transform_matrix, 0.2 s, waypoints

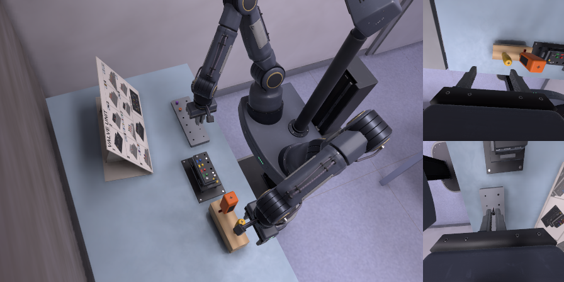R 357 -173 145, 0 0 -100, 100 -2 0, 8. L 407 329 285, 0 0 -100, 0 -100 0, 76. Base. Camera 773 490 1349, -30 -40 -86, -90 42 12
right matrix: 0.020 1.000 -0.002 0.357 1.000 -0.020 -0.002 -0.173 -0.002 -0.002 -1.000 0.145; gripper: 0.008
left matrix: 1.000 -0.004 -0.003 0.407 -0.004 -1.000 -0.004 0.329 -0.003 0.004 -1.000 0.285; gripper: 0.076
base: 0.000 0.000 0.000

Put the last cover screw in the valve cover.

right matrix: 0.011 1.000 -0.004 0.387 1.000 -0.011 0.001 -0.061 0.001 -0.004 -1.000 0.167; gripper: 0.000
left matrix: 1.000 -0.004 -0.003 0.407 -0.004 -1.000 -0.005 0.330 -0.003 0.005 -1.000 0.285
